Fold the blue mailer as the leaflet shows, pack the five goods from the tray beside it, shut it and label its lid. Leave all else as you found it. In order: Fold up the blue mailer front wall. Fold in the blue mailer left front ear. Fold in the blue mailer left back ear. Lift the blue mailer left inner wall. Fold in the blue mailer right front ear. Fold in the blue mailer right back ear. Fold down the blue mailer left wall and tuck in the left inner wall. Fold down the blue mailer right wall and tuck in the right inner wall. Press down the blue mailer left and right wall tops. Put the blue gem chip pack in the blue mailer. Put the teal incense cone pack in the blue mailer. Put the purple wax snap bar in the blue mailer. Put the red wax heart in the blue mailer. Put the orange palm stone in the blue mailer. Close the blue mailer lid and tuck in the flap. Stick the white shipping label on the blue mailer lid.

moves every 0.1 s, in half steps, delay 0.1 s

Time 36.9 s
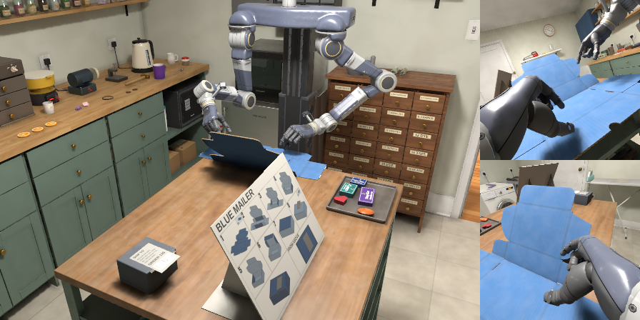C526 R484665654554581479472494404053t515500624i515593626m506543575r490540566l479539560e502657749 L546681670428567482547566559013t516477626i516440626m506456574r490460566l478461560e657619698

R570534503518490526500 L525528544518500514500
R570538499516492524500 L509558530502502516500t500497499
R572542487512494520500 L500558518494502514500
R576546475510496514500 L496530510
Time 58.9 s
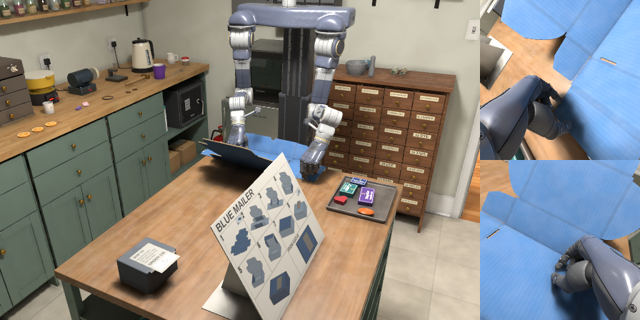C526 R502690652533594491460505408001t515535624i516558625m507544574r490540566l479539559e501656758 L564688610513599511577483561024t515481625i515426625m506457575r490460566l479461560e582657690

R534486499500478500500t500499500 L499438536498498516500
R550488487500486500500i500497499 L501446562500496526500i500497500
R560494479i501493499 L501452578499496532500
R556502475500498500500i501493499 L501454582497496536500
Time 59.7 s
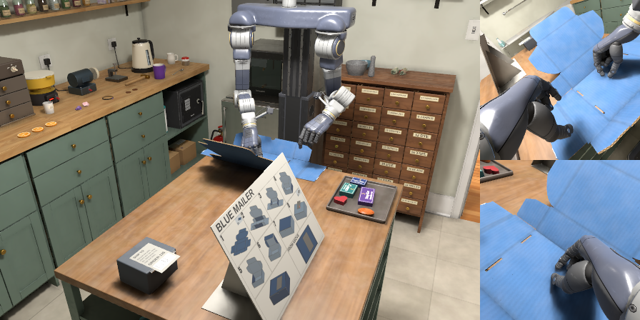C526 R517690647534594495474504404001t515534624i516557625m507544574r490540566l479539559e499657751 L562666639469595507573519566034t515487625i515420625m506457575r490460566l479461560e611650722

R504540508 L477492584495500538500
Ri499504501 L471508580495500538500
Rt499500501 L463516571493500536500
Ri499505501 L459520565491500536500
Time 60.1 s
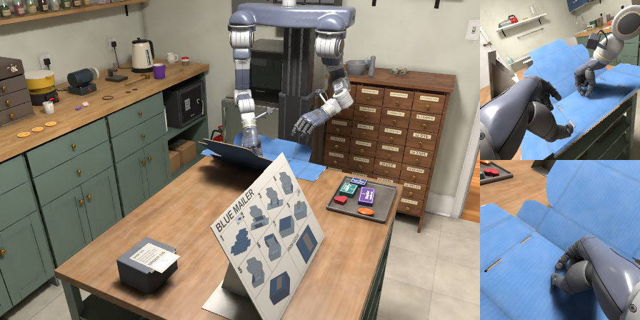C526 R517690647534594494474503404001t516534624i516557625m507544574r490540566l479539559e499657751 L555666658444583502564542564034t515487625i515420625m506457575r490460566l479461560e617632745

Ri499506501 L457522561491502534500
L459524555493502532500
Rt498499501i499506502 L463528535494502526500
L470534511496500518500
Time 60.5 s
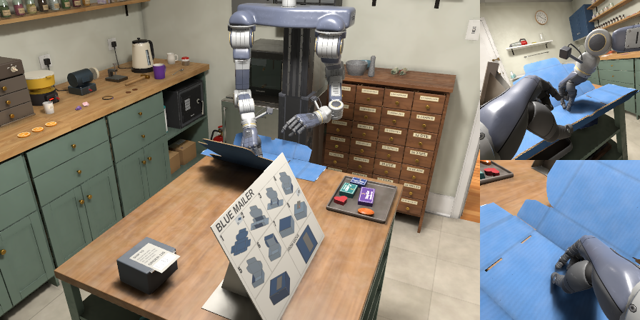C526 R517690647534594494474504404001t516535624i516558625m507544574r490540566l479539559e499657751 L546670669428569498554557561034t515487625i515420625m506457575r490460566l479461560e613625753

L476542488
Rt498498501 L478542472502502500500
Ri498507502 L477518458510502492500
Ri498508502 L473494448518502486500
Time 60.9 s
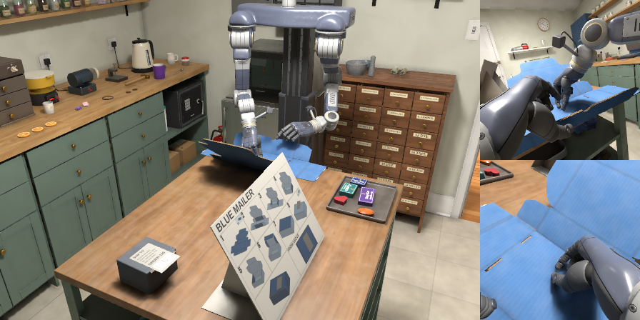C526 R517690647534594494474504404000t516535625i516557625m507544574r490540566l479539559e499657751 L540677666426567500552558562034t515487625i515420625m506457575r490460566l479461560e610633748

Rt497497501 L471488444520500482500
Rt497497500 L469496441518498482500
Ri498509501 L467504441514498486500
L467512443510498490500t499498500
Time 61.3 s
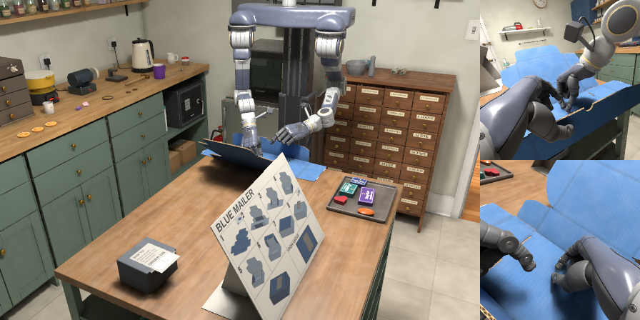C526 R517690647534594494474503404001t516535624i516557625m507544574r490540566l479539559e499657751 L535676656433574509558545568035t516488625i515420625m506457575r490460566l479461560e613639739

Ri498510502 L469524447508498494500
Rt497497501 L473532454506500494500t499495500
Ri498510502 L483524470504500496500t498494499
L490518486t496489499
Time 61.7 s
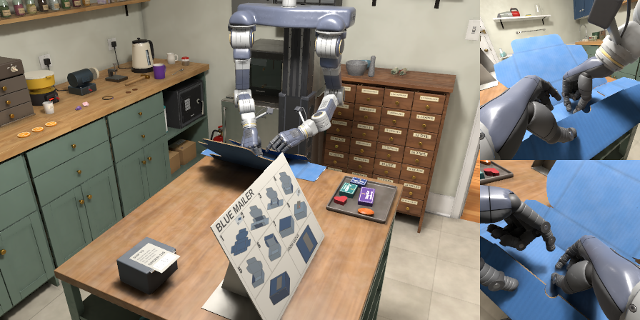C526 R517690647534594494473503404001t515535624i516558625m507544574r490540566l479539559e499657751 L530680647437577513560537571043t520496624i515420625m506457575r490460566l479461560e609648727

Ri498511503 Lt493485499
Rt497495502 Lt491483500
L496510496498498502500t490489500i500493500
L526496500510492506500t489496501i500487500
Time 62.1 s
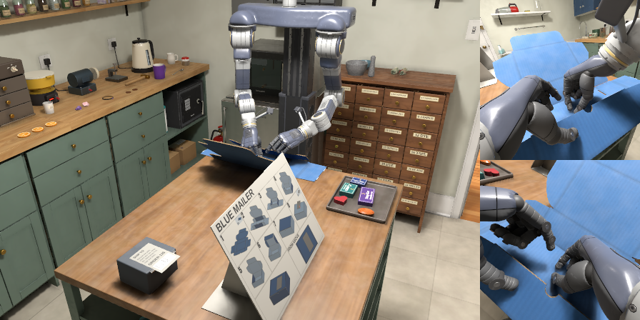C526 R517690647534594493473503404000t515535624i516558625m507544574r490540566l479539559e499657751 L530680647438577515561535571042t521496624i515420625m506457575r490460566l479461560e608649725

Ri498512502 L560486503522484508500t489498501
Rt496494501 L584494499528482508500t490502500
L594508492528484506500t493502500
Ri498513503 L594520484528486506500t496502500
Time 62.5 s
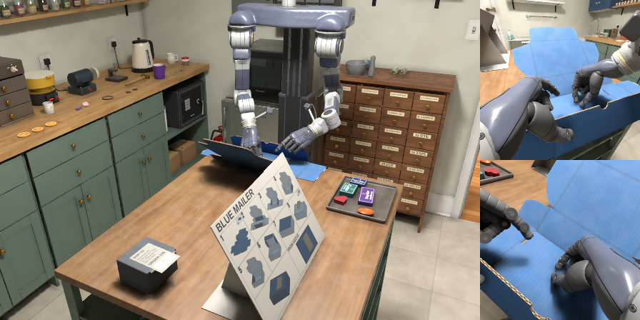C526 R517690647534594494474503404000t516535624i516558625m507544574r490540566l479539559e499657751 L543679648433572520551525582047t511494625i515407625m506457575r490460566l479461560e608646731

L586526479528488508500t499503500
Rt496494501 L570528473524492508500t503503500
Rt496494501i497515503 L551528463518496508500t506503500
Ri497516502 L515516454512498504500t506503500
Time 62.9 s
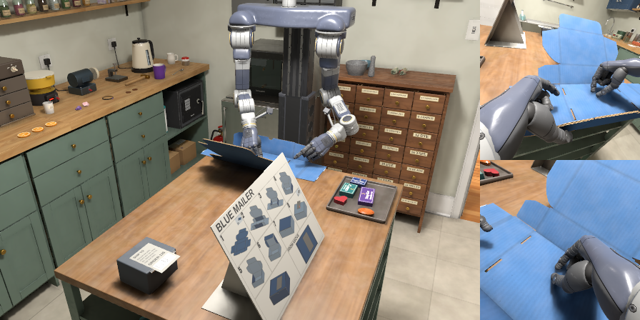C526 R517690647534594494473503404001t515534624i516557625m507544574r490540566l479539559e499657751 L560683643427563527543512590051t510498625i515407625m506457575r490460566l479461560e604648728

L483502450506498502500
Rt495494501i497517502 L465494455502500500500
Ri497517503 L455492465t501499500
L446492479
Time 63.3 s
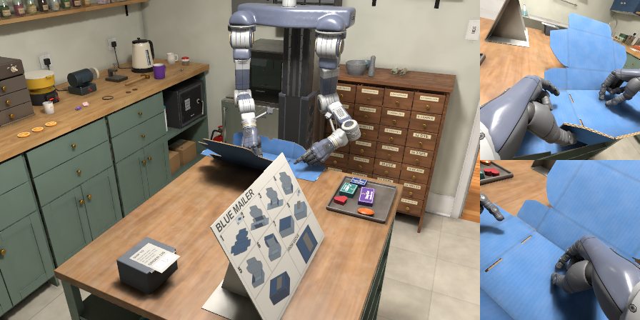C526 R517690647534594494473503404001t515535624i516558625m507544574r490540566l479539559e499657751 L556683634426561529542509590055t514502624i515407625m506457575r490460566l479461560e600653718

L442494495t502497500
Ri497518502 L446492513498498496500t502496500
Rt495493501 L454490527496498492500
L463494539494498488500
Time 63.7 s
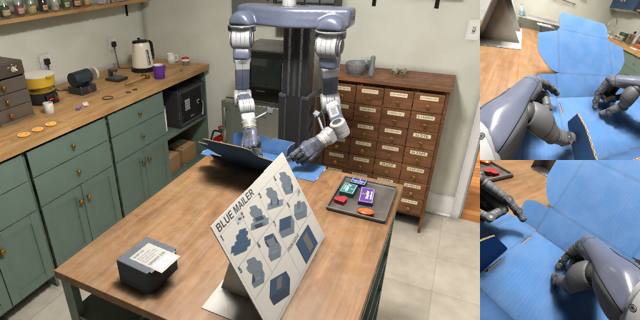C526 R517690647534594494474503404002t515535624i516560625m507544574r490540566l479539559e499657751 L544681636428564528542509590052t514499624i515407625m506457575r490460566l479461560e604652720

Ri497517503 L471500548494498486500
L479506554494498484500t502500500
L487510546494498486500
L502502498500500500500t502501500
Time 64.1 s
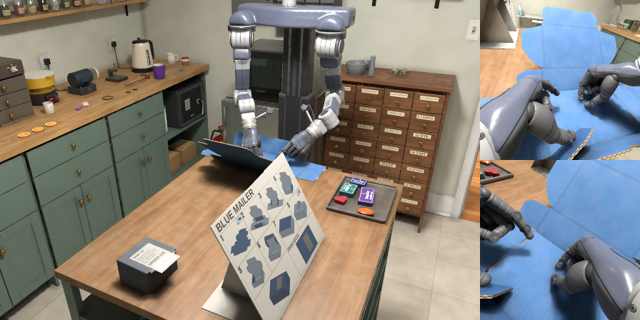C526 R517690647534594493473503404002t515534624i516559625m507544574r490540566l479539559e499657751 L539682647435573523542508590051t516497624i515407625m506457575r490460566l479461560e611646730

L517488446508502514500t501502500
L535482427510502518500
L547480431508502516500t499502500
L555474435506500512500
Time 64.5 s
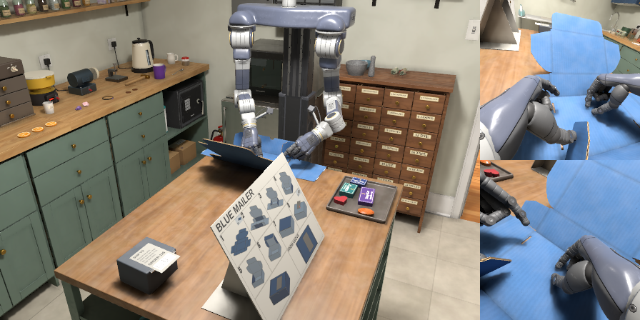C526 R517690647534594493473503404002t515534624i516559625m507544574r490540566l479539559e499657751 L546678635428564528542509590052t516499624i515407625m506457575r490460566l479461560e603652720

L555470437504500506500t499501500
Rt496493502i497518503 L535482459t499500500
L512496484500500500500
hold
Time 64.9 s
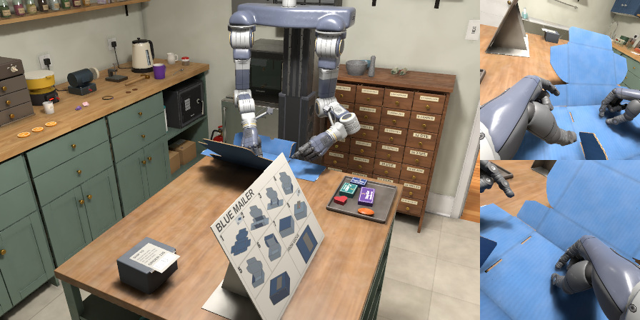C526 R517690647534594493473503404002t515534624i516559625m507544574r490540566l479539559e499657751 L554673627426561529542508590053t515500624i515407625m506457575r490460566l479461560e596656711

Ri497519503
hold
hold
L498502494
Ri497520502 L498504492
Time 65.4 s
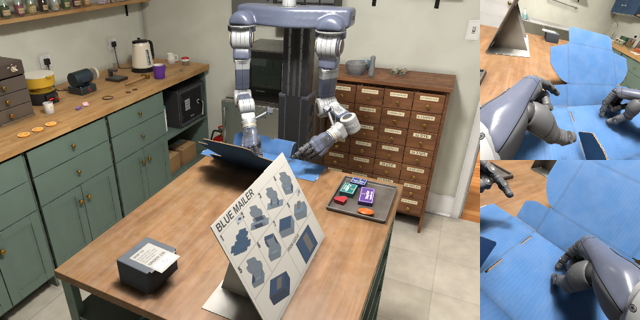C526 R517690647534594493473503404002t515534625i516558626m507544574r490540566l479539559e499657751 L554673627426561528542509590053t515500624i515407625m506457575r490460566l479461560e596656711

L498504492
hold
Rt496492501i497520502
hold
L498504486502502494500
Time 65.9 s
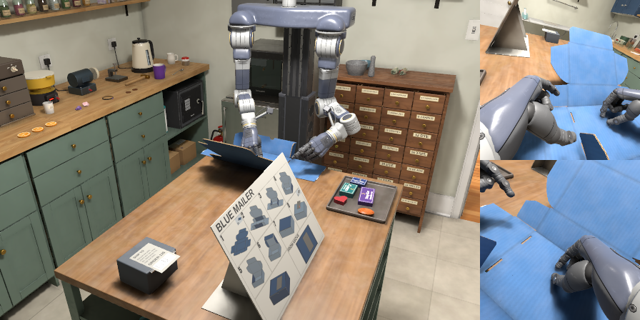C526 R517690647534594494474503404002t515535625i516559625m507544574r490540566l479539559e499657751 L554674627426561528542509590053t515500624i515407625m506457575r490460566l479461560e596656710

L495510462504506480500
L493516444507508470500
L491518438507508466500
Rt496491502 L493518440507508466500
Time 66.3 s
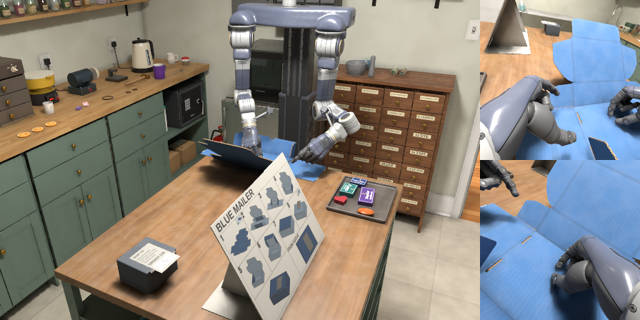C526 R517690647534594493473503404002t515535624i516560625m507544574r490540566l479539559e499657751 L553676621435569533546501589053t515500624i515407625m506457575r490460566l479461560e591657700

L495518442507508466500
L493522454505506470500
L484534474502504480500
Rt496491501 L476532496502502490500
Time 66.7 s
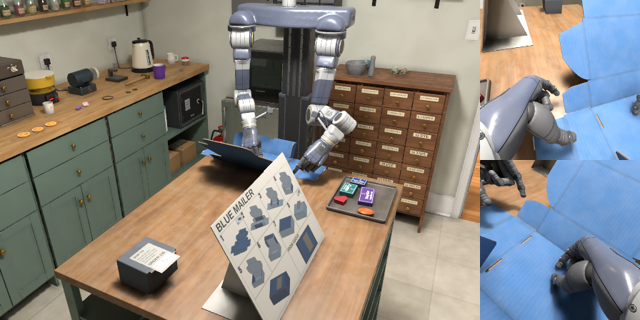C526 R517690647534594494474503404003t515534624i516560625m507544574r490540566l479539559e499657751 L553680609455580539549485586053t515500624i515407625m506457575r490460566l479461560e582656684

L474514518502500500500
L481494532506498508500
L497482538510498516500
Ri497519503 L507482536514496522500
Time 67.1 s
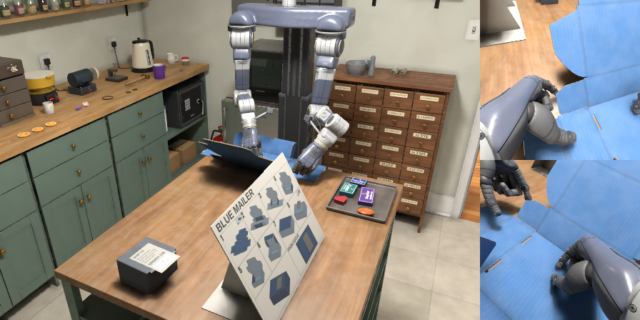C526 R517690646534594493474503404003t515533624i516560625m507544574r490540566l479539559e499657751 L548682614455579542549482585053t515500624i515406625m506457575r490460566l479461560e584657688

L509486534516494526500
Rt497493502 L503490534516494526500
L493490536514496522500i500502500
L481490540508498514500
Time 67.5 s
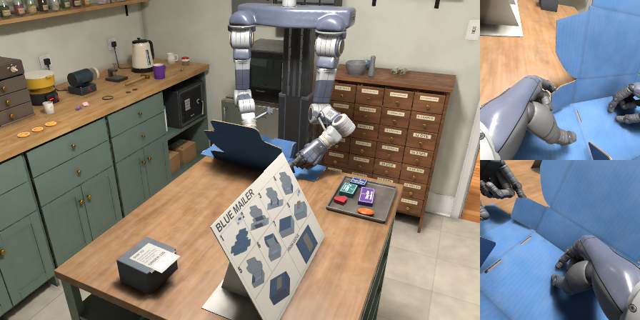C526 R517690646534594493473502404004t515533624i516559626m507544574r490540566l479539559e499657751 L549679621442566547549483585054t515500624i515405625m506457575r490460566l479461560e586657693

L467494539502500504500
Rt497493501 L457500531494502498500i501502501
L450504521486504492500
L444510511482504488500
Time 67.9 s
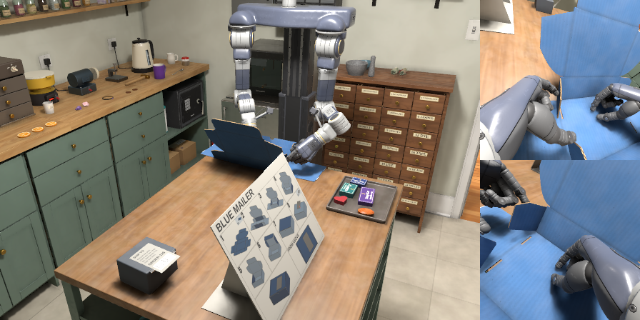C526 R517690647534594493473502404003t515534625i516560626m507544574r490540566l479539559e499657751 L543677629438563547549484586053t515500624i514407625m506457575r490460566l479461560e593657702

L444520503480502488500i501501500
L448526495478502486500
Rt497494501 L452530489478502486500
Ri497519502 Li501499500
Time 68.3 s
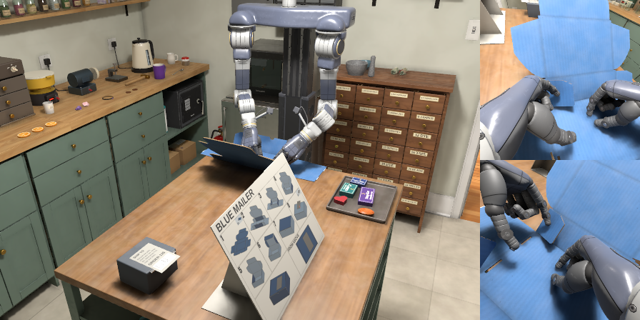C526 R517690646534594493473502404003t515534625i516560626m507544574r490540566l479539559e499657751 L530682630447576537550493586052t515500624i515409626m506457575r490460566l479461560e597657704

L520488498510500506500i501498500
L558466497524498516500
L572464485530496518500i500498500
L576466475526498516500i499499500
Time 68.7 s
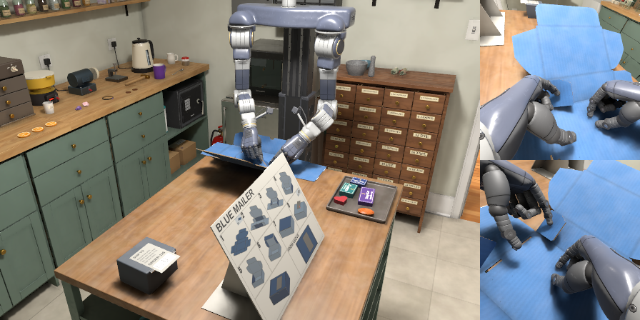C526 R517690647534594493474502404003t515534624i516560626m507544574r490540566l479539559e499657751 L536678630443570542550489586053t515500624i516407626m506457575r490460566l479461560e594657703

L579460467514500512500
L570462471498502506500
L550476489484504500500
L534492505474506498500
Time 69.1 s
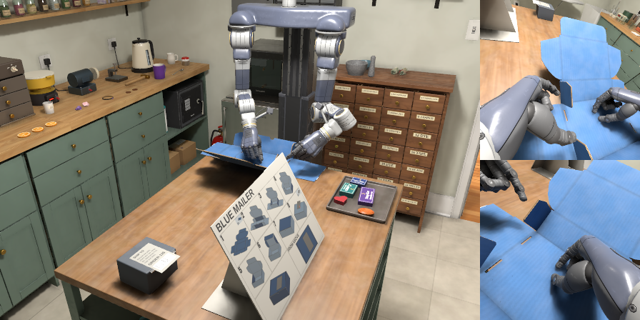C526 R517690646534594493474502404003t515534624i516560626m507544574r490540566l479539559e499657751 L550671625437563546550487586053t515500624i515406626m506457575r490460566l479461560e588657696

Rt498495501 L530500512468506499500
L530502514466506499500
Ri497518502 L530504512464506497500
L530506510464506497500e529490548
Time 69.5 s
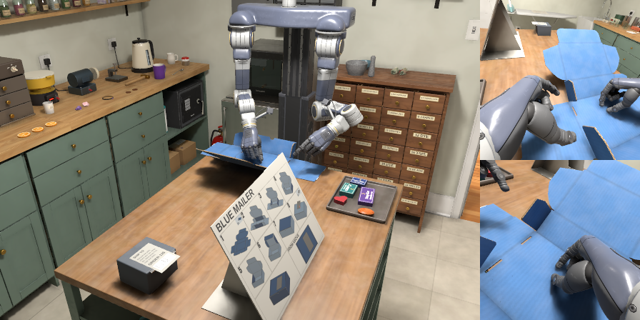C526 R517690647534594493474502404003t515534624i516560626m507544574r490540566l479539559e499657751 L557670628440573533554506584053t515500624i515406626m506457575r490460566l479461560e592657703

L532508515464506499500e533486553
L532508519464508499500
L532508519464508497500
L530510516464506497500
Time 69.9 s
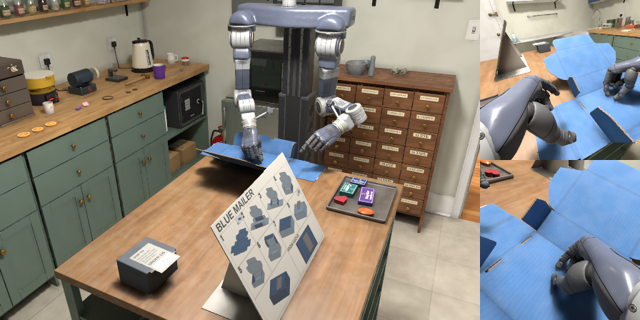C526 R517690647534594493474503404003t515534624i515561625m507544574r490540566l479539559e499657751 L564671631442580514558528576053t515500624i515406626m506457575r490460566l479461560e598654715

Rt498495501 L530512516464506499500
L530512516464506499500
Ri497516503 L528510514464506497500
L528508514464508497500
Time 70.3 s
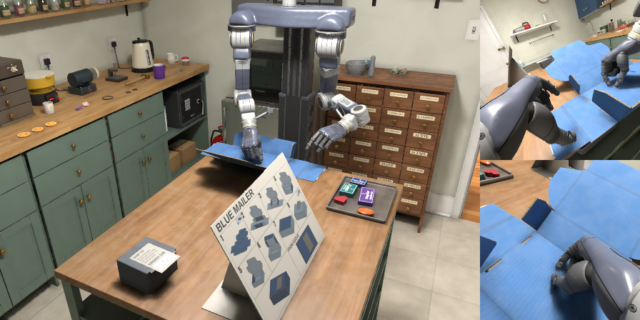C526 R517690647534594493474502404003t515534624i515560625m507544574r490540566l479539559e499657751 L572673635444582491562549561053t515500624i515406626m506457575r490460566l479461560e601649727

L530508514466508497500
Rt498496501 L528516514468506499500
Rt498497501 L522532510472506500500
L512556506480504498500
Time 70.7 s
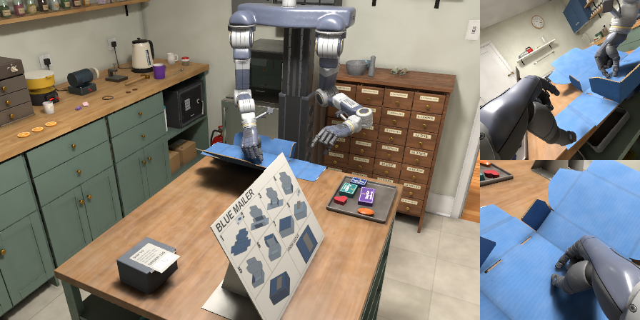C526 R517690646534594492473502404003t515533624i516559626m507544574r490540566l479539559e499657751 L578675638444579475565561545053t515500624i515406626m506457575r490460566l479461560e600648730

L504582500
L498580496498502500500
Rt499497501 L496544496
hold
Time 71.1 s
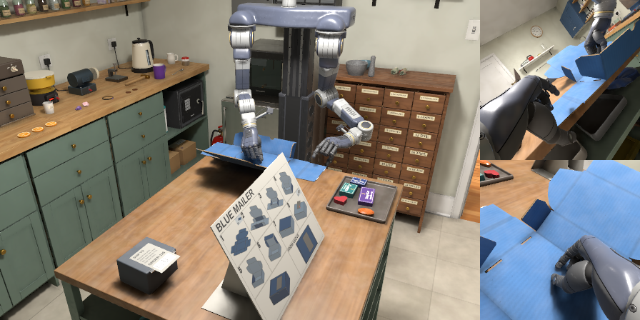C526 R517690646534594492473502404003t515534625i516559626m507544574r490540566l479539559e499657751 L580689639444576468566565538053t515500624i515406626m506457575r490460566l479461560e599649728

Ri497518502
hold
Ri498517501
L498502494t500496500i500502500
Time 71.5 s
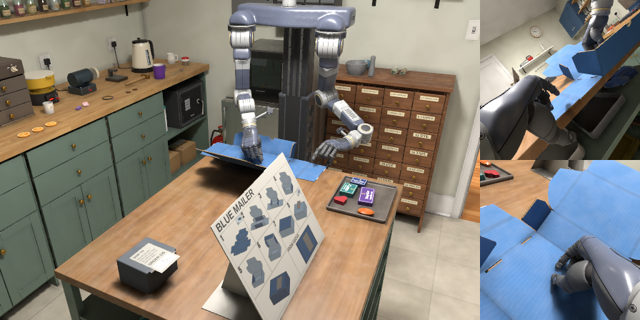C526 R517690647534594493473502404003t515534625i515560626m507544574r490540566l479539559e499657751 L580691639444576469567564538053t515500624i515406626m506457575r490460566l479461560e599649728

Rt499497500 L490504480t500488500i500511500
Ri497515502 L481504464500498500500t500488500
Rt499495501i497514502 L479498462t500490500i500510500
L483490468t500496500i500504500
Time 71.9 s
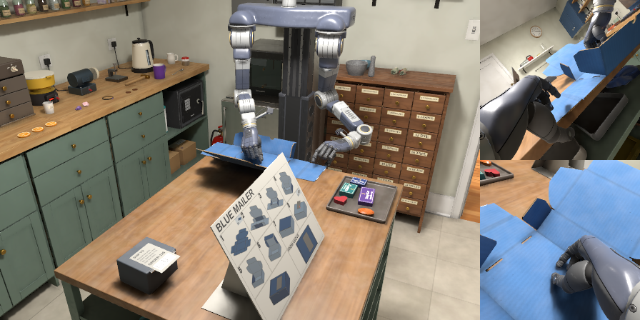C526 R517690647534594493474503404003t515535624i516562625m507544574r490540566l479539559e499657751 L577691635444576468566565538038t515489624i515416626m506457575r490460566l479461560e598651725

Ri497514502 L488472480t500497500i500504500
Ri497513503 L492452492t500492499i500509499m500500499r500500499l500500499
L492440500t501477496i502522496m500500497r500500497l500500497
L486438504t502466492i504531491l501500497
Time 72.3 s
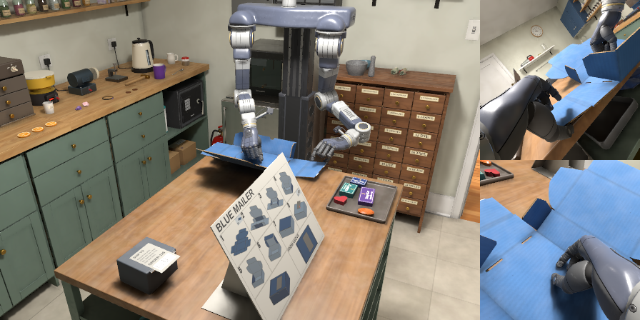C526 R517690647534594493474503404003t515534624i515561625m507544574r490540566l479539559e499657751 L575683632444577468566564538029t516484624i515424625m506457574r490460566l479461559e599650726

L478438508t499505501i499492501m500500501r500500501l500500501e514486526
L472442512t499518503l500500502
Ri497514503 L466446517t498526503i497476504l500500502
L460450521t500516500i499492500
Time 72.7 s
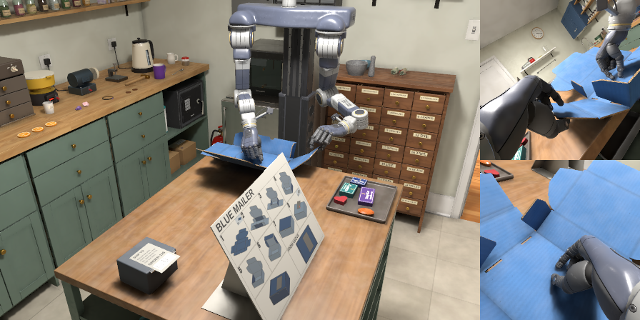C526 R517690646534594493474502404003t515534624i516560626m507544574r490540566l479539559e499657751 L571671634444577468566564538021t515478624i516428625m506457574r490460565l478461559e601648730

Rt499498501i497514502 L456454523t501509500i500499500
L456458523
Rt499499500i497516501 L450464525t502500500
L444472527t503496500
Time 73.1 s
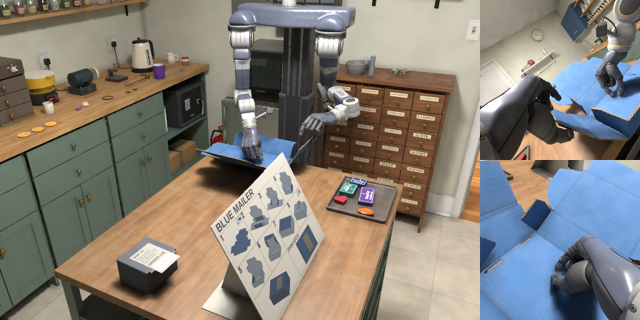C526 R517690646534594493473502404003t515533625i516559626m507544574r490540566l479539559e499657751 L562660640444577468566564538041t513495624i515421625m506457574r490460566l479461559e602643738

Rt499498500 L439484531t503494500
L439492531t502493500
L438498529t502493500
L444502523t502493500
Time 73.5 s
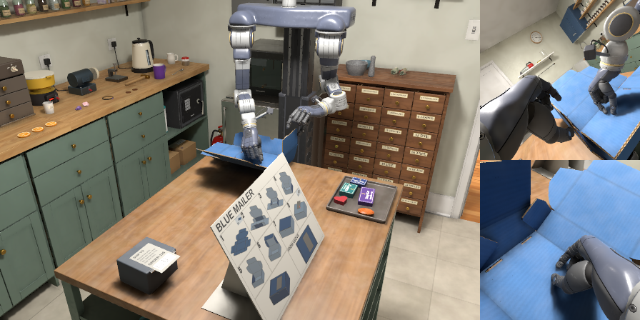C526 R517690647534594493474502404003t515534624i516560625m507544574r490540566l479539559e499657751 L548656648444577468566564538037t515491624i515421625m506457574r490460566l479461559e605635747

Rt499499501 L486504500t502494500
L536504473t502494500
L563506461t501496500
Ri498512503 L569506461
